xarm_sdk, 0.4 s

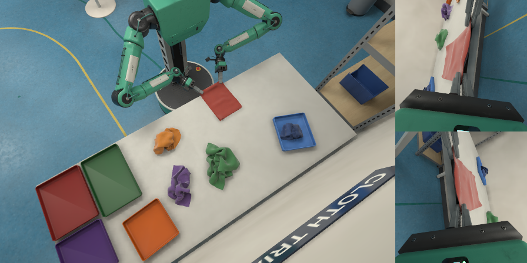R 421 -75 796, 80 48 -36, 41 1 91, 4. L 423 75 798, 80 -48 -36, -41 1 -91, 5. Base. Camera 1040 -468 2015, -31 17 -94, 53 85 -1
right.set_servo_cartesian([421.4, -75.5, 795.8, 111.6, -10.9, 116.9])
right.set_gripper_position(34)
left.set_servo_cartesian([422.9, 75.3, 797.7, -111.7, -10.7, -116.7])
left.set_gripper_position(42)
base.move(0.0, 0.0, 0.0)

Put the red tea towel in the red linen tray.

right.set_servo_cartesian([480.5, -76.4, 822.1, 122.1, -15.7, 113.6])
right.set_gripper_position(17)
left.set_servo_cartesian([481.1, 76.0, 823.9, -122.0, -15.7, -113.6])
left.set_gripper_position(18)
base.move(1.3, 0.0, 0.0)
